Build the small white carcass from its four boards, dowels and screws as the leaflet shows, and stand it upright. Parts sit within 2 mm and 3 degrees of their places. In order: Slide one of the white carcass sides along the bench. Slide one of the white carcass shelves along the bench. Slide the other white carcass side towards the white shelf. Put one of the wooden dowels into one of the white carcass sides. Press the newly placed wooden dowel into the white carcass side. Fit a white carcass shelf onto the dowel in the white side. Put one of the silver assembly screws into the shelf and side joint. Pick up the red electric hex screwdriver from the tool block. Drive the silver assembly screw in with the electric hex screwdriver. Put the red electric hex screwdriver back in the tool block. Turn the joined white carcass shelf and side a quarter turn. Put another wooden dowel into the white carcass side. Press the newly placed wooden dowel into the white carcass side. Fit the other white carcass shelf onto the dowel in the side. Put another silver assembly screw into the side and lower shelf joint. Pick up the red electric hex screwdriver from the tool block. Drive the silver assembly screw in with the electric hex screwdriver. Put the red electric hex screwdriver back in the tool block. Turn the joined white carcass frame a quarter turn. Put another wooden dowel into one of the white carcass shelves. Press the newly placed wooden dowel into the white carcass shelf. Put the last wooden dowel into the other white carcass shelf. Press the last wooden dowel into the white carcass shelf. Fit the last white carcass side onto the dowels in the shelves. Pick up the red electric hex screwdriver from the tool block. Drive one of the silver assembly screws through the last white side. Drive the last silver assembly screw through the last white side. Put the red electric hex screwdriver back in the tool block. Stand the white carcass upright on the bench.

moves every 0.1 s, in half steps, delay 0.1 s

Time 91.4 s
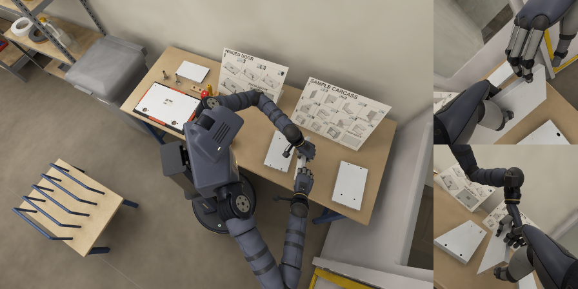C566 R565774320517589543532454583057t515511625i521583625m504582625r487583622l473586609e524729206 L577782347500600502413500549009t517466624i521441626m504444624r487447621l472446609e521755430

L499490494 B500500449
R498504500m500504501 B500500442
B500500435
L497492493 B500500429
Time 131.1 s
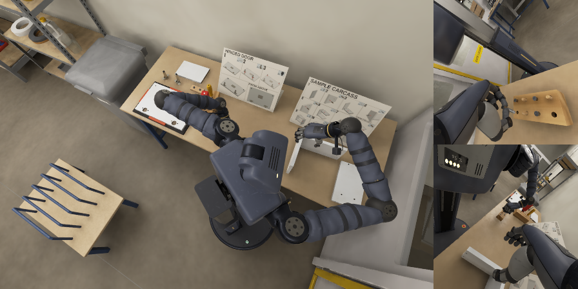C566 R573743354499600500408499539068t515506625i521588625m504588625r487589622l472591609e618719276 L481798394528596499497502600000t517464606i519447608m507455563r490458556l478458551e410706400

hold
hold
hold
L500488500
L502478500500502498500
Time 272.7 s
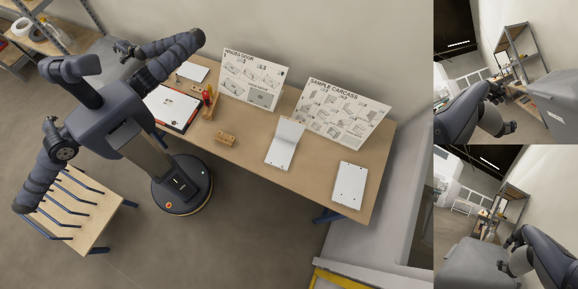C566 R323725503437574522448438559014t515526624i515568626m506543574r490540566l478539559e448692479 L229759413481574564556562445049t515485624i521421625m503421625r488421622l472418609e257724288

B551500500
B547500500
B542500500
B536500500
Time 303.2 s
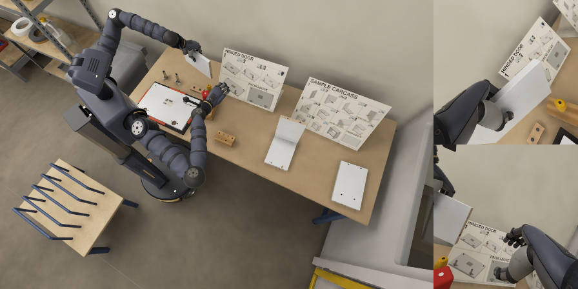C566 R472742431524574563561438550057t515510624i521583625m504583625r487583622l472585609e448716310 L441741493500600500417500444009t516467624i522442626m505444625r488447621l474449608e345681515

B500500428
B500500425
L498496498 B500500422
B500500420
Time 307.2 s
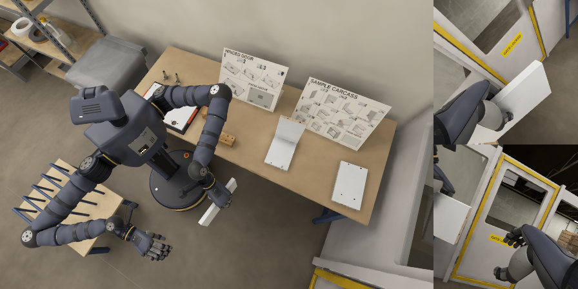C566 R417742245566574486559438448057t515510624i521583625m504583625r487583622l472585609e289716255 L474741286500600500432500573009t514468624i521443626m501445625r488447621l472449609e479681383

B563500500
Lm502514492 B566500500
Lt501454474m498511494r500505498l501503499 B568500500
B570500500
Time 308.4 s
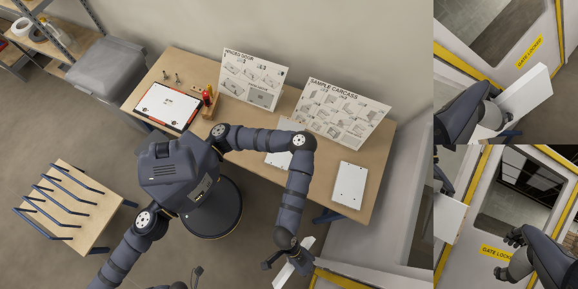C566 R488742188565574486559438448057t515510624i521583625m504583625r487583622l472585609e359716198 L544741229500600500432500573009t513469624i521444625m506445625r487446621l472448609e549681326

Lt503453474m499512494l502503499 B559500500
B556500500
B551500500
B546500500
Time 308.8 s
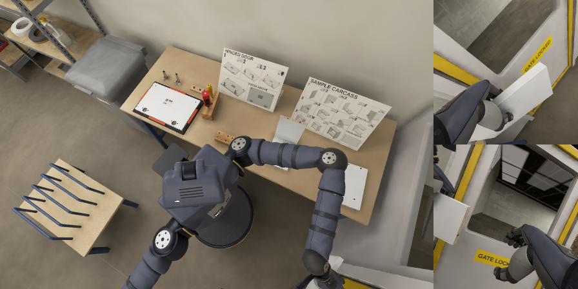C566 R508742172565574486559438448057t515510624i521583625m504583625r487583622l472585609e380716182 L564741213500600500432500573009t513469624i521444625m504445625r487446621l473448609e569681310

B540500500
B535500500
B529500500
B523500500
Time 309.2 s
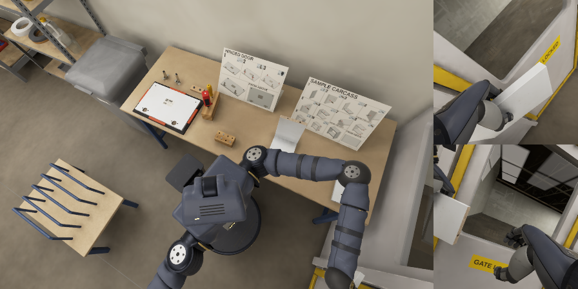C566 R521742161565574486559438448057t515510624i521583625m504583625r487583622l472585609e394716170 L578741202500600500432500573009t513469624i521444625m504445625r487446621l473449609e584681298

B516500500
B509500500
B504500501
Lt504453474l502503499 B501500505
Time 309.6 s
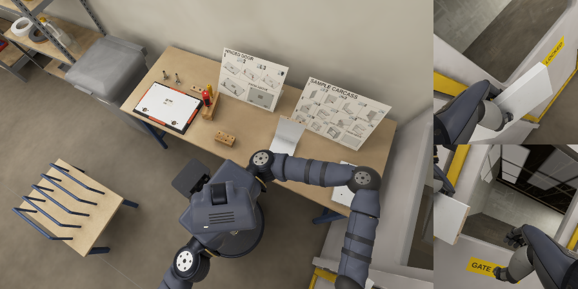C566 R526742157565574486559438448057t515510624i521583625m504583625r487583622l472585609e400716165 L583741198500600500432500573009t513469624i521444625m504445625r487446621l473449609e589681293

B499500513
B499500524
R503500503500498500500 L503498503500498500500 B500500533
B500500541
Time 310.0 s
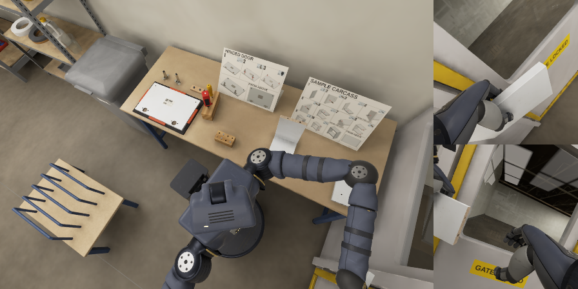C566 R532742160566574490562438451057t515510624i521583625m504583625r487583622l472585609e404716163 L586741204500600500428500569009t514469624i521444625m504445625r487446621l473449609e589681298

B500500548
R500498502 B500500556
R500498502 B500500562
R502498502 L499498504 B500500567
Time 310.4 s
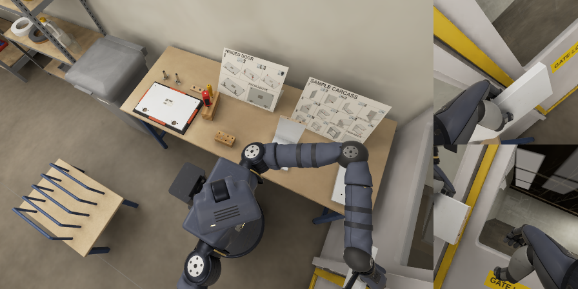C566 R551742172567574501569438462057t515510624i521583625m504583625r487583622l472585609e423716154 L598741223500600500418500557009t514469624i521444625m504445625r487446621l473449609e586681315

B500500572
B500500576
L500496502 B500500578
Lt505453473 B500500580
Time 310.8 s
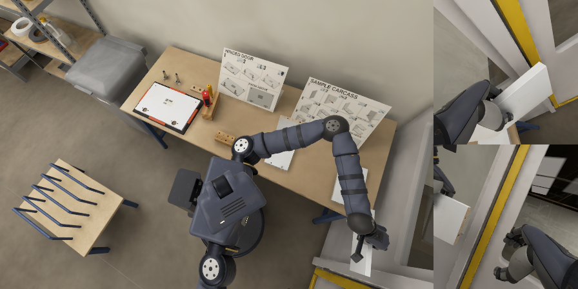C566 R575742193565574516576438478057t515510624i521583625m504583625r487583622l472585609e454716147 L609741254500600500407500537009t514469624i521444625m504445625r487446621l473449609e577681340

B500500580
B500500580
B500500578
B500500576
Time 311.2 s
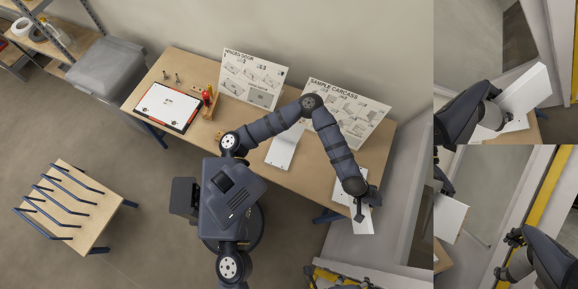C566 R595742222559574531579438497057t515510624i521583625m504583625r487583622l472585609e488716147 L613741289500600500401500513009t514469624i521444625m504445625r487446621l473449609e561681365

B500500571
B500500567
B500500561
B500500554
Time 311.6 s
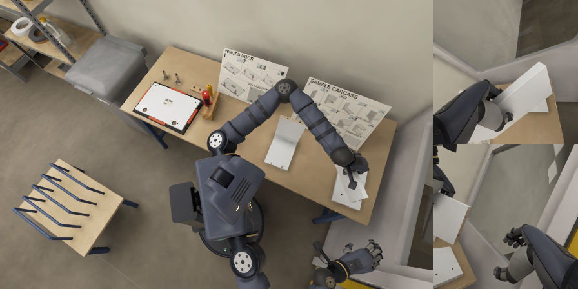C566 R606742250551574543577438514057t515510624i521583625m504583625r487583622l472585609e518716155 L609741320500600500400500492009t514469624i521444625m504445625r487446621l473449609e542681383

B500500547
L498498498 B500500539
R498500498 B500500531
L499496496t506453474m501511495 B500500522
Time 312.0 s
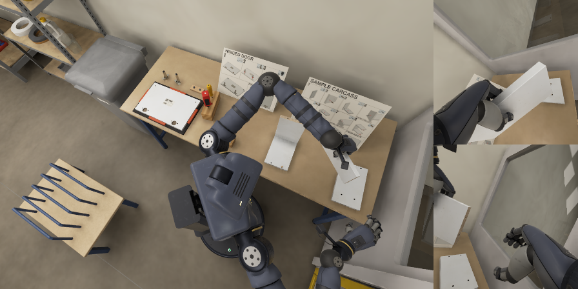C566 R610742269545574549575438524057t515510624i521583625m504583625r487583622l472585609e538716163 L604741338500600500402500478009t514469624i521444625m504445625r487446621l473449609e527681392

L501496496 B500500513
R499500496 L501496496
hold
R498498498
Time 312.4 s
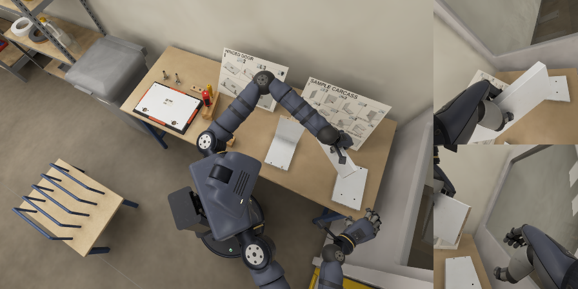C566 R610742273543574551574438527057t515510624i521583625m504583625r487583622l472585609e543716167 L602741342500600500403500475009t515469624i521444625m505445625r487447621l473449609e522681394

hold
hold
R491492514504490499500t500499500i500502500m500502500r500502500l500502500 L496506518495504497500
R481486529509480498500t500495500i500505500m500505500r500505500l500505500 L493516533489510494500
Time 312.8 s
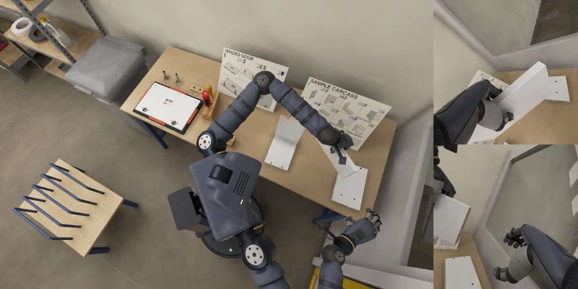C566 R610742273543574552574438527057t515510624i521583625m504583625r487584622l472585609e542716166 L602741342500600499403500475009t515469624i521444625m505445625r487447621l473449609e522681394

R476482542511472496500i500505500 L486530538488518489500
R471480549510468494500 L482538535489526483500
R468484550508466493500 L481540531494530480500
R471488547506466491500 L480536526498530479500
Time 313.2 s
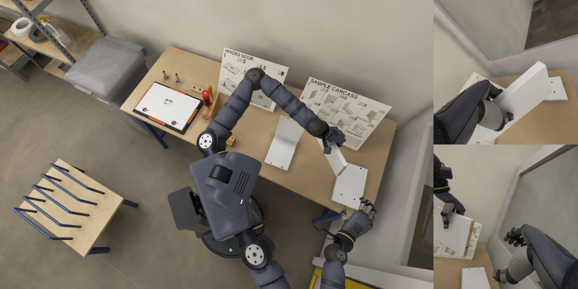C566 R604738283533568565564433538067t515506624i521588625m504588625r487588622l472590609e544715167 L600748350509599491401509491009t515469624i521444625m505445625r487447621l473449609e515688406

R472490545505466489500 L480534524505530479500
R470492545501466488500 L482532525507528477500e455532537
R472494545497466487500 L483528523509526477500
R472494543495466487500 L481526522513526478500
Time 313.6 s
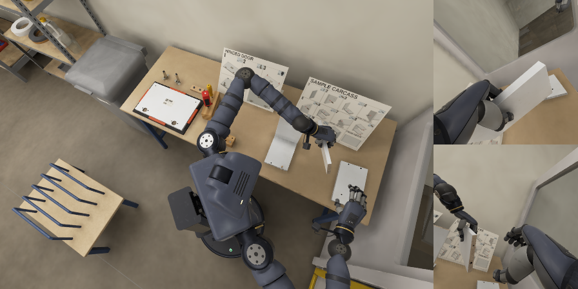C566 R597736294520565573546428552067t515506624i521588625m504588625r487588622l472590609e550714170 L596756355524597491404525513009t515469625i521444625m505445625r487447621l473449609e505697416

R475496540495468485500 L481524520515526477500
R475498540493468484500 L484522519515524477500
R475498538491470484500 L484520517515522477500
R477496538489470483500 L482518517515522477500
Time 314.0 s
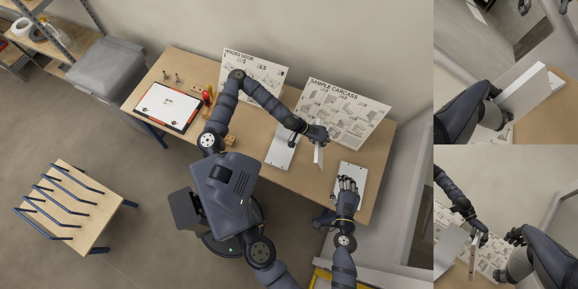C566 R591736303509567573523427564067t515506624i521588625m504588625r487588622l472590609e558716176 L593761360539592496414538535009t515469625i521444625m505445625r487447621l473449609e496705422

R477498538487470483500 L480516516517522477500
R478500536487470483500 L478514516519522478500
R481500533487472485500e539498537 L479514514519522478500
R483500533485472484500e538496539 L479514512519522478500
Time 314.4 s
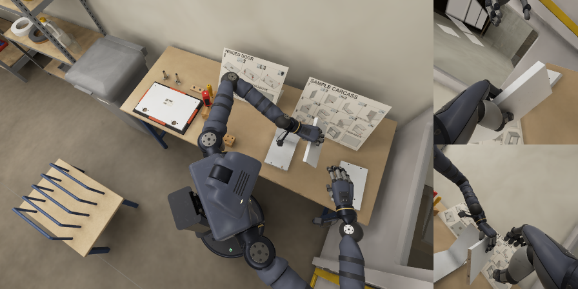C566 R586736311502573568498432573067t515506624i521588625m504588625r487588622l472590609e566715183 L589765363555584501429546554009t515469625i521444625m505445625r487447621l473449609e488713425

R483500533483472484500 L479514510519522478500
R483498533483472482500 L478512507519522478500
R483500531483472484500 L476512507519522478500
R483500529483474484500 L474512507519522478500
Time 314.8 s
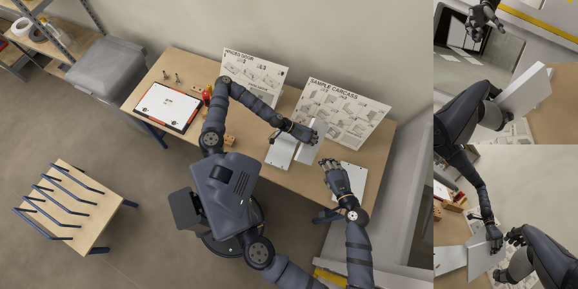C566 R582736318498581558474443578067t515506624i521588625m504588625r487588622l472590609e574713193 L585768365569573502448547572009t515469625i521444625m505445625r487447621l473449609e479720427

R483500529481474484500 L472512504519520478500
R485500530481474486500 L472510504519520478500
R485500531480474487500 L471510502519522478500
R483500531478474487500 L471512502519522478500
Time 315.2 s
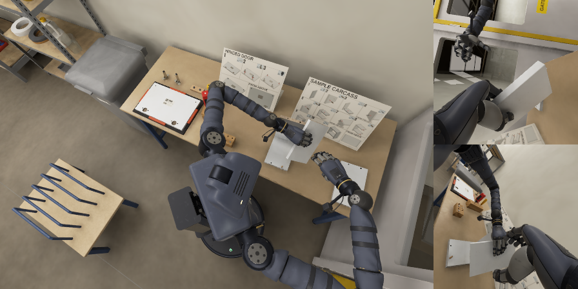C566 R579737324497589546452459577067t515506624i521588625m504588625r487588622l472590609e581708205 L580770366580560501468542585009t515469625i521444625m505445625r487447621l473450609e470729427

R483500531479474485500 L467512499519522478500
R483500531480474487500 L468510497520522476500
R481500531480472489500 L466508495520522476500t505453473i498528484m500510495l502503498
R481500531478472489500 L464508494519520478500
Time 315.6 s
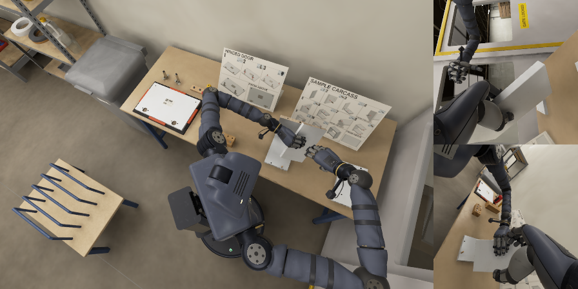C566 R575737330499595530433477571067t515506624i521588625m504588625r487588622l472590609e586701220 L573772366589545494491531595009t515469625i521444625m505445625r487447621l473450609e461738425

R479502532477474491500 L463508492517520477500
R476502534477474493500 L461510489518522475500
R472504535479472495500 L458510487518522475500
R468506536479472495500 L456510486518522475500
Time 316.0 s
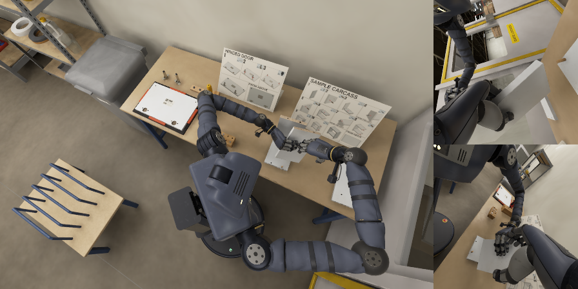C566 R570738337500599513418492557067t515506624i521588625m504588625r487588622l472590609e588696239 L565774364594530485511517598009t515469624i521443625m505445625r487447621l474451608e453741423

R468508534480476498500 L454510484516522475500
R471506528485480501500 L455510482515522477500
R482504515492488500500 L452510477515522477500i498530484l500501500
L452508475514522474500
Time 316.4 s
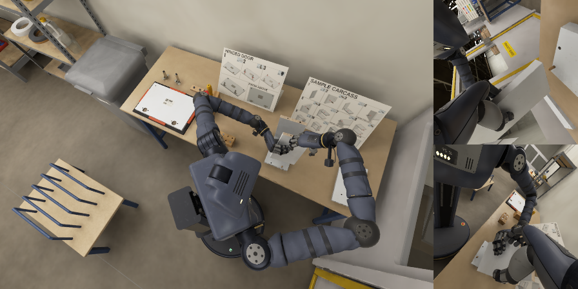C566 R564739344500600500410500543067t515506624i521588625m504588625r487588622l472590609e586694257 L555776359595515471529501596009t516468624i521443626m505445625r487447621l474451608e448742422

R500500498 L456508476511520478500
L462508479510516482500
L470506485507512485500
L479502491504508491500
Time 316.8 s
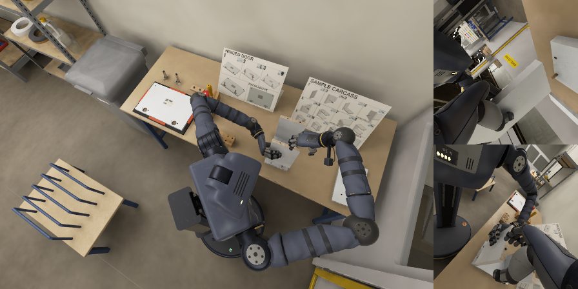C566 R564740343500600500409500542067t515506624i521588625m504588625r487588622l472590609e585694258 L546778354591503459541488591009t516468624i521443626m505445625r487447621l473450608e444741421

L491500496501504496500
hold
L500498498
hold
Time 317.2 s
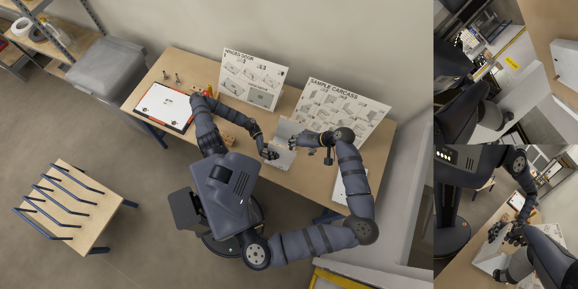C566 R564740343500600500409500542067t515506624i521588625m504588625r487588622l472590609e585694258 L544778353590501457543486589009t516468624i521443626m505445625r487447621l473450608e443741421

hold
hold
R500500500
R502500500
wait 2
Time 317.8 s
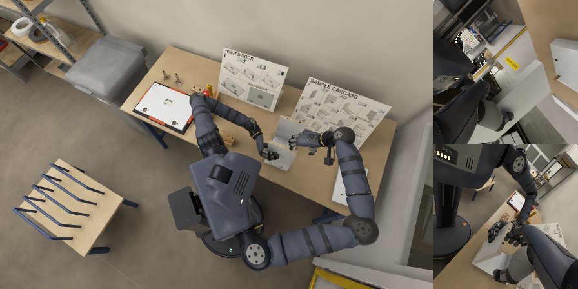C566 R564740344500600500409500542067t515506624i521588625m504588625r487588622l472590609e585694258 L544778353590501457543486589009t516468624i521443626m505445625r487447621l473450608e443741421

hold
R498524500 L498506498502498498500t503454474l501502499
R498544502 L499514496504496499500
R500532500 L499516496504494501500
R500510500 L499514496502494500500
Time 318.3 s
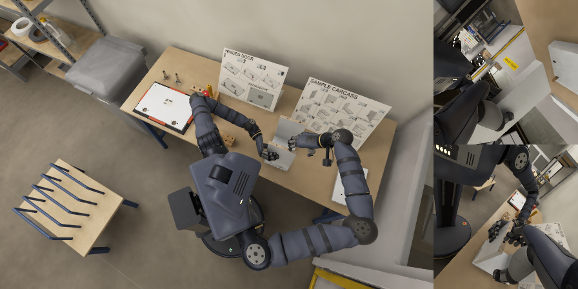C566 R564745344500600500409500542067t515506624i521588625m504588625r487588622l472590609e586697259 L544779353591501458541484590009t516468624i521443626m505445625r487447621l473450608e443741421

hold
hold
hold
hold
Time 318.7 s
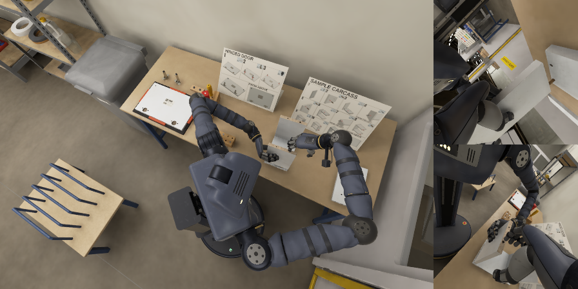C566 R564746344500600500409500542067t515506624i521588625m504588625r487588622l472590609e586697259 L544781353592502461539484591009t516468624i521443626m505445625r487447621l473450608e442742420

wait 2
L500500500
L502502502500498502500
L502502500
L500502500500500500500
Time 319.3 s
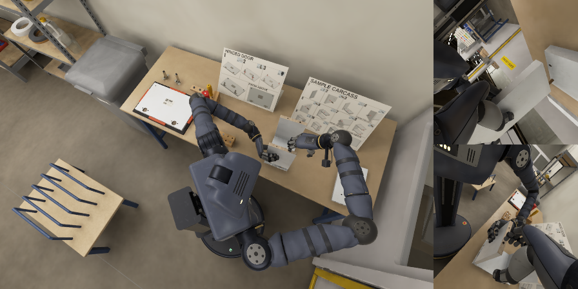C566 R564746344500600500409500542067t515506624i521588625m504588625r487588622l472590609e586697259 L544782353592503461538484591009t516468624i521443626m505445625r487447621l473450608e442742420

L498504500
L498504500
L500504498
L500506498
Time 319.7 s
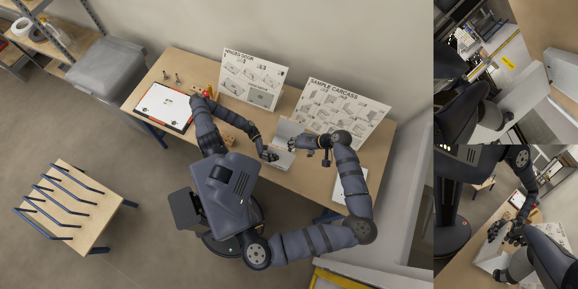C566 R564746344500600500409500542067t515506624i521588625m504588625r487588622l472590609e586697259 L544783353592502461539484591009t516468624i521443626m505445625r487447621l473450608e442743420

L500504500
hold
hold
R500512500
R498522500
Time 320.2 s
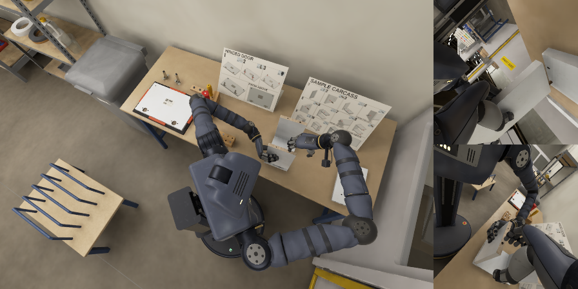C566 R564746344500600500409500542067t515506624i521588625m504588625r487588622l472590609e586697259 L544783353592502461539484591009t515468624i521443626m505445625r487447621l473451608e442743420

R498526500
R500526500
R500520500
R500514498
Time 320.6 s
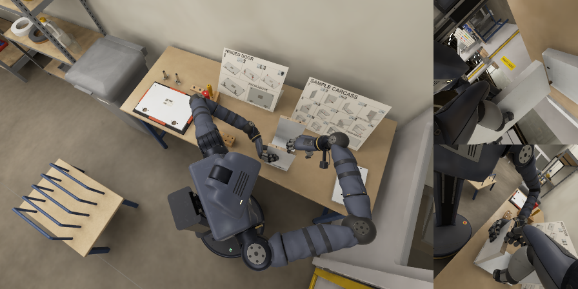C566 R563751344500600500409500542067t515506624i521588625m504588625r487588622l472590609e587700259 L544783353592502461539484591009t515468624i521443626m505445625r487447621l473451608e442743420

R500516498 L500502500
R500520498m500501501 L500504500
R502524500 L500506500
R502526500 L500506500
